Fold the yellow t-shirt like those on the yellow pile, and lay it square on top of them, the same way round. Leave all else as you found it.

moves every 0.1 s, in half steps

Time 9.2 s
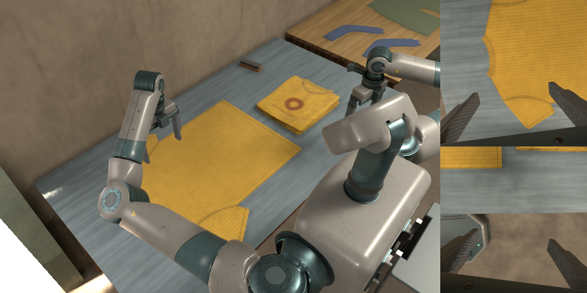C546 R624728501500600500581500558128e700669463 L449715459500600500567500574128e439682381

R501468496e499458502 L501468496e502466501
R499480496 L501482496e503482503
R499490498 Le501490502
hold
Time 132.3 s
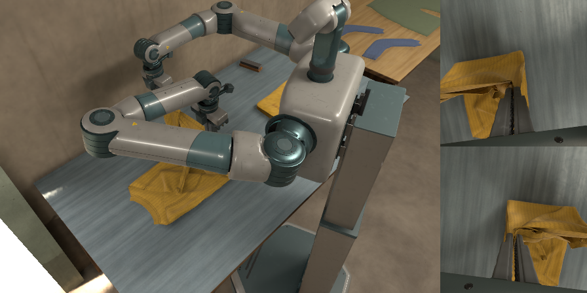C546 R445726521512599503571493429005e503659574 L489726479502599513571508430003e430648411

R534498536 L534498535 B505517502
R534498535 L533498533500502500500 B505517502
R536498536500502500500 L533498533 B505517503
R536498536 L534498535 B505517502
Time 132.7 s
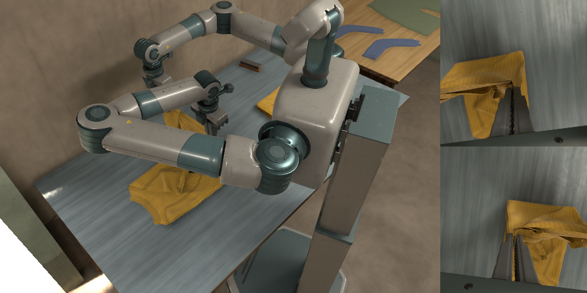C546 R445726521512599503571493430005e503659574 L489726479502599513571507430003e426648415

R536498536 L534498535 B505517502
R536498536 L534498535 B505517503
R534498536 L534498535500502500500 B505517503
R534498535502502499500 L533500533 B505517502
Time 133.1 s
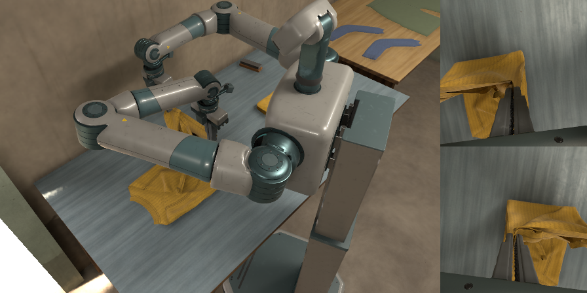C546 R446726521512599502571493430005e503659574 L489726479502599512571507430003e424647418

R534498535 L533500533 B505517502
R534498535 L531498533 B505517503
R534498535 L533498533e518494545 B506517503
R534498535500502500500 L533498533502502499500 B506516502
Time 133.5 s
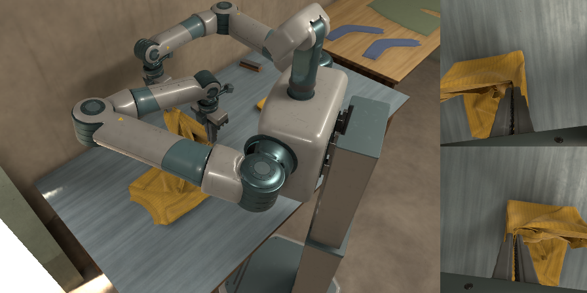C546 R445726521512599503571494430005e503660573 L489726479502599512571507430003e422647420

R534498535 L531498533 B505516502
R534498535 L531498533 B504517502
R535496532 L533498531 B505517502
R533496531 L532498527500502500500 B505516502
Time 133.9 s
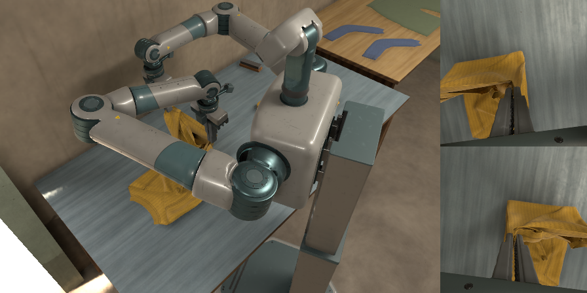C546 R446726521512599503571494429005e504660573 L490726479502599513571507430003e421646422

R531498531 L530498527 B505515503
R531498531499502498500 L529498532 B505515503
R531498531 L530498529 B505515502
R531498531e532496519 L528498530 B504515502
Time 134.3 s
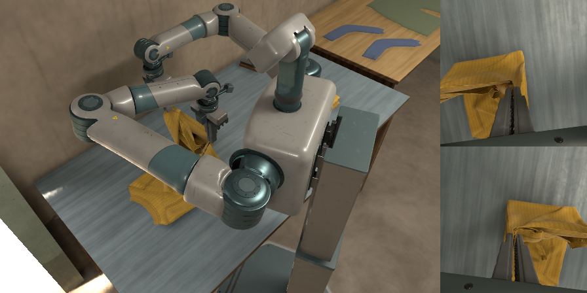C546 R446726522512599502571493429005e505660571 L489726480502599512571507430003e420647423

R530496529 L529498525502502499500 B504515502
R530496527 L527498526 B504515502
R529498525500502500500 L527500526 B505514502
R528498528 L526500526 B504514502
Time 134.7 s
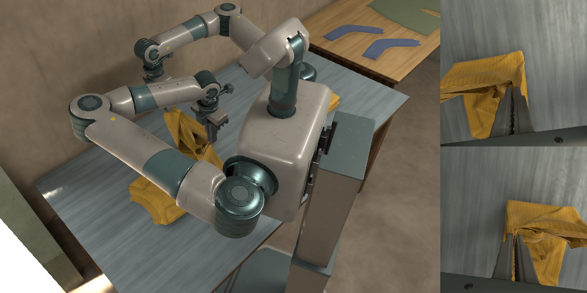C546 R446726521512599502571493430005e506659570 L489726479502599513571507430003e419647423

R526498528 L526498526 B504514502
R527498526 L527498524 B504513502
R526496522 L526496522501502502500 B504512502
R525498524 L525498523 B504512501
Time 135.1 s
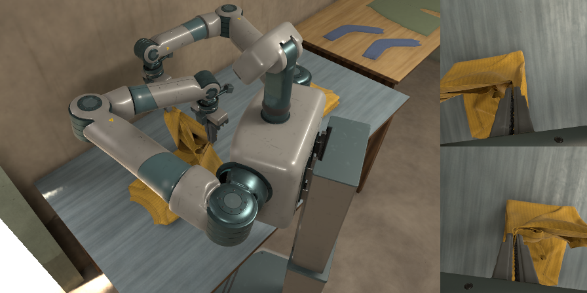C546 R446726521512599502571493430005e507660568 L489726479502599513571507430003e419647423

R523498525 L522498521 B504512501
R523498523502502499500 L520498522 B503511502
R522498519 L522498519 B503511502
R522496519 L522498519 B503511501
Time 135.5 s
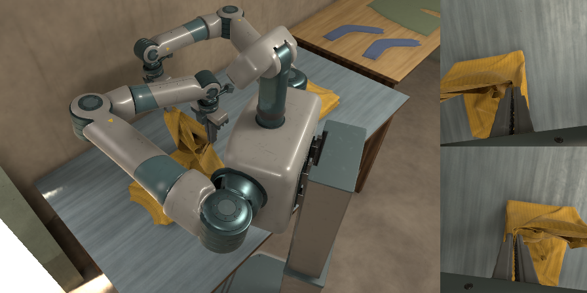C546 R446726521513599503570493429005e508660566 L489726479502599512571508430003e419647423

R522496519 L521498517 B503510501
R519498518 L519498516502502499500 B503509502
R519498518 L517498516 B503509502
R517498516 L516498514 B503508501
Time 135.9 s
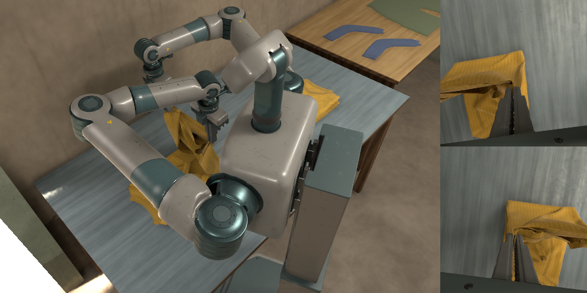C546 R446726521513599503571493430005e509660564 L489726479502599513571508430003e419647423

R516498512501502502500 L516498512 B502507501
R516498512 L516498512500500500500 B502507501
R516498512 L515498510 B502507501
R513496511500500500500 L513498509 B502506500
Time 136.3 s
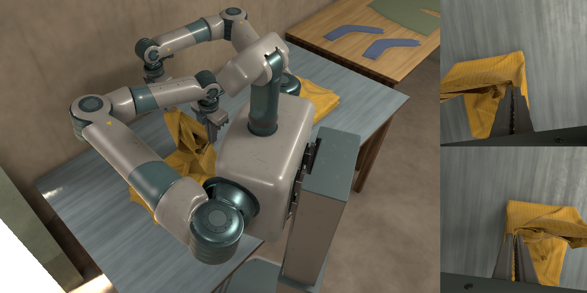C546 R446726521512599503570494429005e511660563 L490726479502599513571508430003e420648423

R511496510 L510498508 B502506501
R510498508 L510498508 B501505501
R508498506 L510498506 B501504500
R509498504 L510498506 B501504500
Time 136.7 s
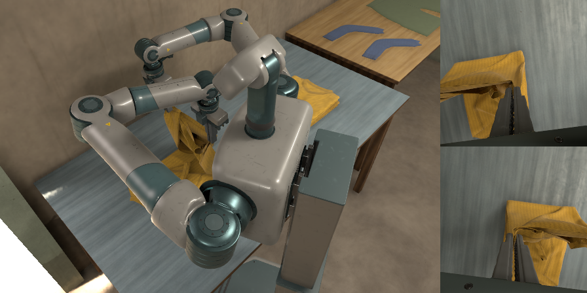C546 R446726521512599503570493429005e511661562 L490726479502599513571508430003e420648423

R508496506 L510498506500502500500 B501503501
R505496503 L505498503 B501502501
R504496501 L504498501 B501502500
R504498501
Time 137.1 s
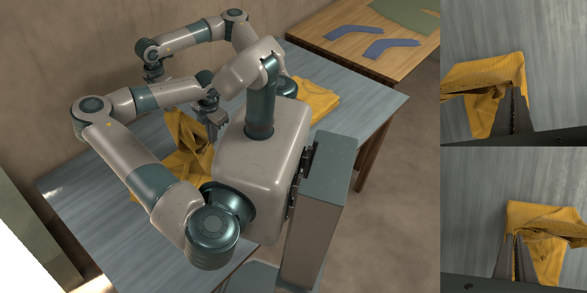C546 R446726522512599503571493429005e512661561 L490726479502599513571507430003e420648422

hold
hold
hold
L501498498
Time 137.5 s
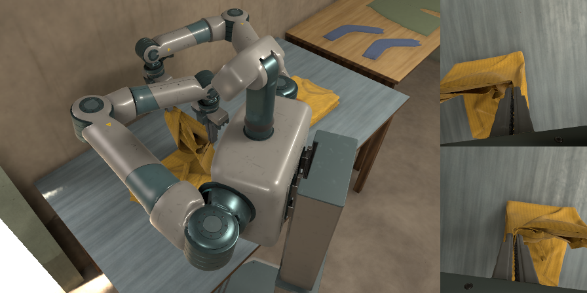C546 R446726522512599503571493429005e512661561 L490726479502599513571508430003e420648423

hold
hold
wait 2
R496506493503500497500 L497508490503500497500
R490514484505500495500 L492518484505500495500
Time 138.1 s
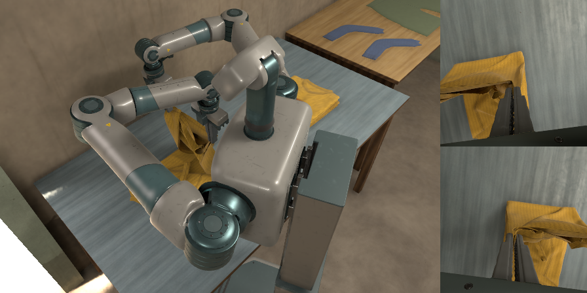C546 R446727522513599503570493429005e511661561 L490727479503599513571508430003e420648422

R481528474510500491500 L481530474510500491500
R473538468513500488500 L472540466513500486500
R469548461517500485500 L465548462514500484500
R464554458518500483500 L464554456516500481500
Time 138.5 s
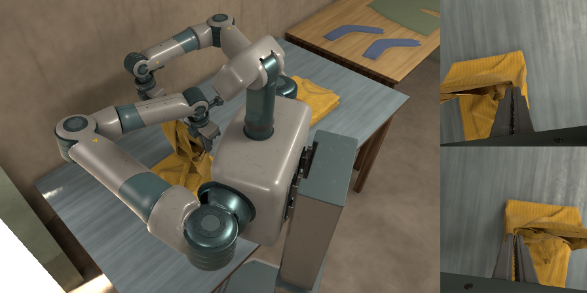C546 R441734516521597511570493429005e499663557 L484734474510597521572507431003e410656413

R464558456518498483500e396518449 L464558456518500481500
R462558458520500482500e391504440 L464558456518498481500
R465556460518500483500 L464558456518498483500
R462556458519500485500e396504428 L462556456518500483500
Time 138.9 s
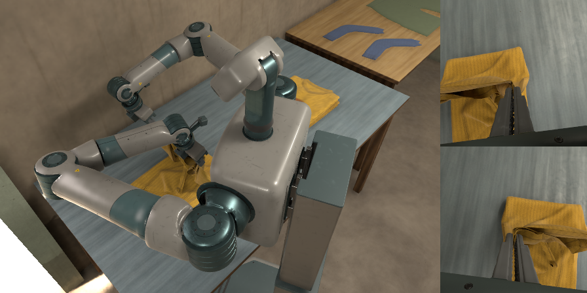C546 R434745509532592521569493428005e481665547 L478745467521593531573507432003e399670396

R462558458517500485500e402502424 L462556456516500483500
R460558457517498485500 L460558457516500483500
R460556459517498485500 L460558457516500483500
R462556458517500485500e414532407 L460558457517500485500
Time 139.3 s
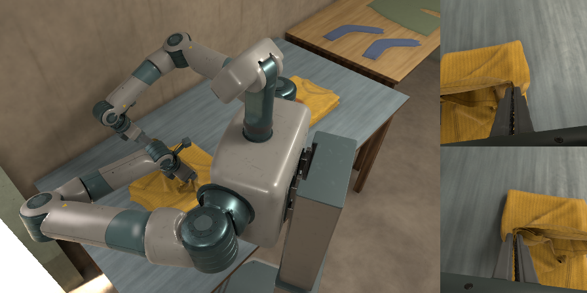C546 R427755502541586531569493428005e464668533 L470755460530586540573506432003e393684375

R463556460517500485500e418526402 L459560455517500485500
R463556460517500487500e426532399 L462560456517500485500
R461558461515498488500e434546397 L461562454515500486500
R461558461514498490500 L464562456513500486500
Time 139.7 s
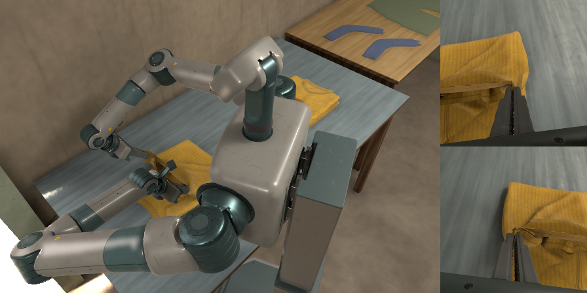C546 R420766496549578539568494427005e451673516 L463766452538579548574506433003e392693353

R462558458510498491500 L462562458512498489500e506524414
R464556458511500493500 L461560463512498491500e506512428
R467554461509500494500 L464554466510500491500e504502443
R470550464509498494500 L469548469508500492500e503500458
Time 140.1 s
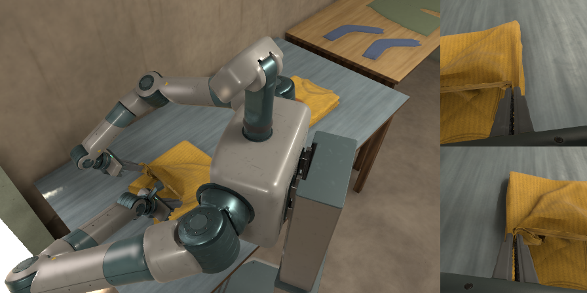C546 R414776488553573543567494426005e443684499 L456776445543573553574505433003e393697339

R476542471507498494500 L476540471507500494500e503498470
R482530478505498497500 L484530477e501496479
R490516486 L492516486501500498500e499496490
R497506495 L498506494e499498498
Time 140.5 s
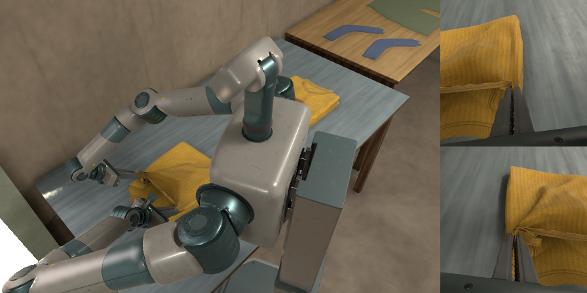C546 R410781485555570545568495426005e441691486 L453781442545570555575505434003e394697334

L502500499500500500500e499496502
hold
hold
hold
R501498498 L501502498
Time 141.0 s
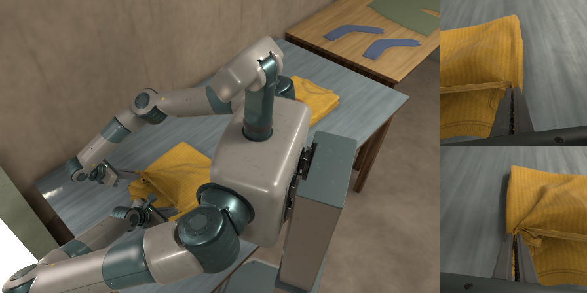C546 R410781485554571545568495427005e440691486 L453781442544570555575505434003e394697334

R498500494501500498500 L499504496501500498500
R494504491503500497500 L495506495503500497500
R491506490505500497500 L492506492505500497500
R491508488505500497500 L491506490505500495500
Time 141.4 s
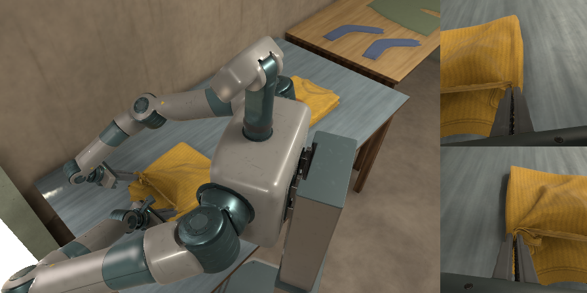C546 R409782483556569546567495426005e440693481 L452783441546569556575505434003e393696333

R489508488505500497500 L491508488505500495500
R490506486505500495500 L491508490505500495500
R491506488505500497500 L491508490505500495500e509516479
R493504489505498497500 L494504493
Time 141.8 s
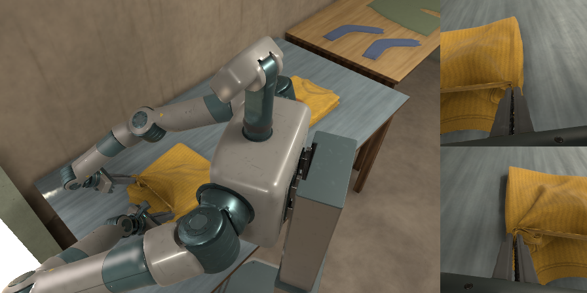C546 R406784481558566548567495426005e440699469 L450784439548565558575504434003e394697330

R496504493 L497504495503500497500
L499502498
hold
hold
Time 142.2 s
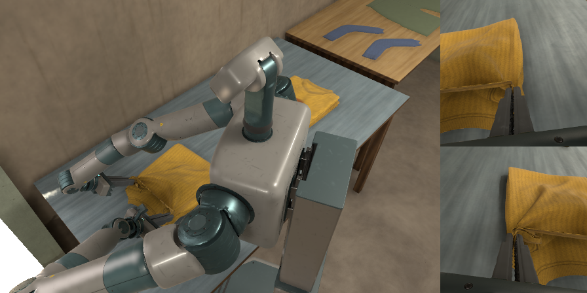C546 R405785480559564549567495426005e440702462 L449785438549564560575504434003e395699328

hold
hold
hold
R506494500
hold
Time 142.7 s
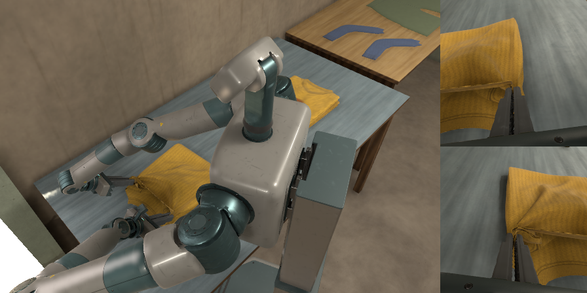C546 R405785480558564549567495426005e440702462 L449785438549564559575504434003e395699328

hold
hold
R504494499499502502535 L499494498497500503537
R501490496497502505500 L496488493495500505500
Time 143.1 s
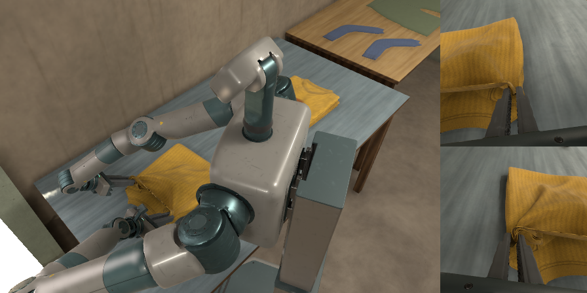C546 R405784480558565549567495426028e440701463 L448785438549565559575504434025e395698328

R498482492492502508500 L491480490492500508500
R496476491488500511500 L491474488488500511500
R491468488487500514500 L488468487487502514500
R488466487485500514500 L488466485486502516500
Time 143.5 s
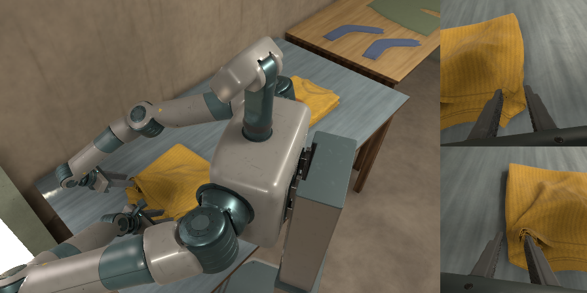C546 R403780478554571545568496426040e439694473 L446780435544571555574505433040e392689331

R488464485483502515500 L487466483484500517500
R489464482483502515500 L487466483484500517500
R490464486484500517500 L490466486484500517500
R493466489484500517500 L491466490484500517500
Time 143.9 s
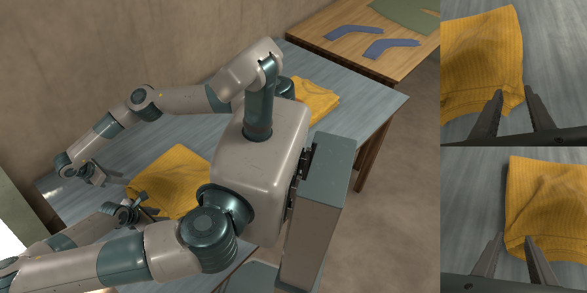C546 R400774475546580538568495427040e438686484 L443775432537580547574506433040e390681332

R497464495483500515500 L495464495484500517500
R497466495483502515500 L495464497483500515500e489450536
R497468495483502515500 L499466496483500515500
R498470494485500514500 L501468498485500514500
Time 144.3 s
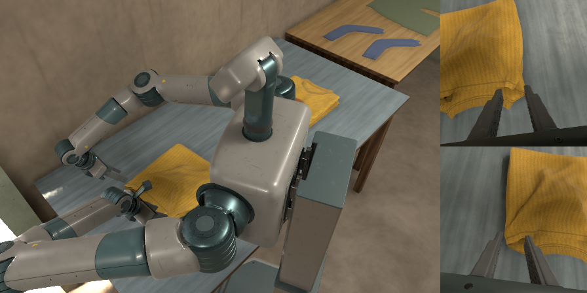C546 R399769474539587529568494427040e440678495 L442769431529587539573506432040e388673337

R501474498488500511500 L502474499488500511500
R501480498491500506500 L502480499492500508500
hold
R502494499
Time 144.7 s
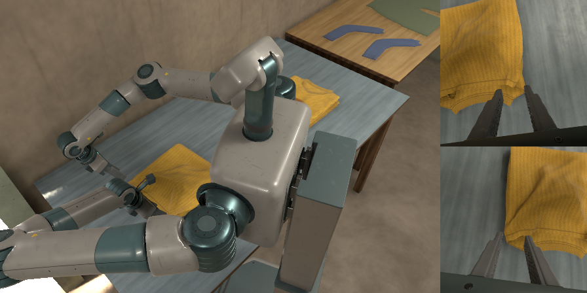C546 R399766474535590525569494428040e442675500 L442766431525590535573507432040e388669341

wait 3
L504498501
R502500501
hold
hold
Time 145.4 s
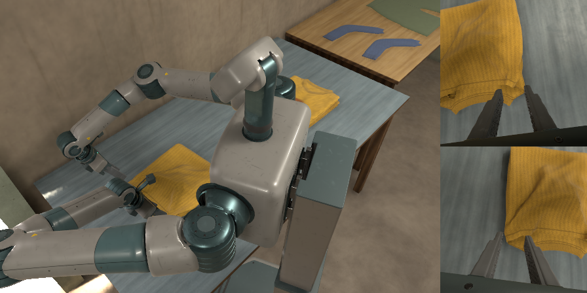C546 R399766474535590525568493427040e442675500 L442766431525590535573507432040e388669341

hold
R506504500502500499514 L507504502502500499520
R511508501503500495500 L510510508505500497500
R515516502506502490500 L514518513509498494500
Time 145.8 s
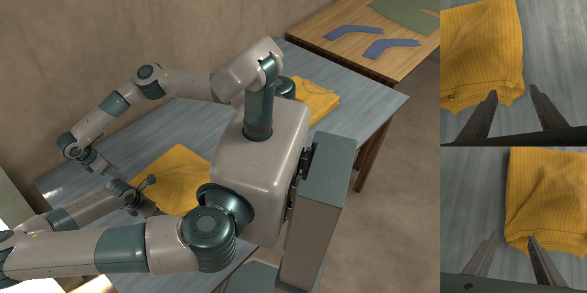C546 R400767474536590526568493427054e442676500 L442766432525590536573507432060e388670341

R519522503509502487500 L517524516514498490500
R522530505512502484500 L517532518518498489500
R523534508514502482500 L518538520519498487500
R521538511513502480500 L519542518521496486500
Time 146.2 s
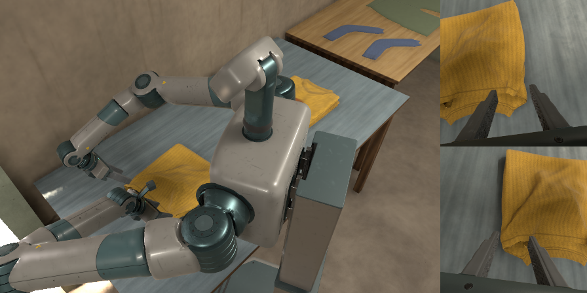C546 R403772475545584531567492426054e440681493 L445772435531584544574508433060e389679337

R520540513513502480500 L519544516521496486500
R518540514514502482500 L520542511519496487500
R515538510513502486500 L515538510517498487500
R511530510512502489500 L513532509514498490500
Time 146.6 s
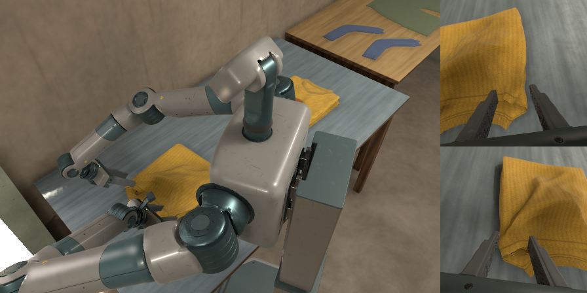C546 R405779477555576536564490424054e439690483 L448779437537576554576509436060e392690332

R511522510508500492500 L508524506511498493500
R508512506505500495500 L505514505
hold
hold
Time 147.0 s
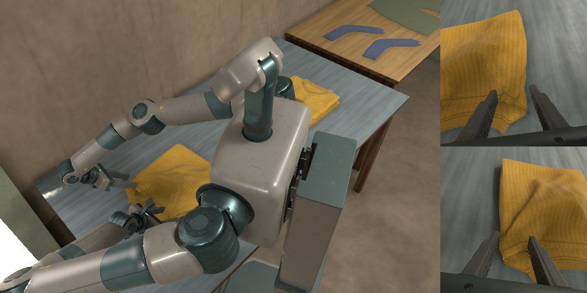C546 R406782478558572538563490423054e439695476 L448783438539572558577510437060e393693331

hold
hold
R504504501 L504504501
R507512502 L505510503502500499500
R507516504 L505514503
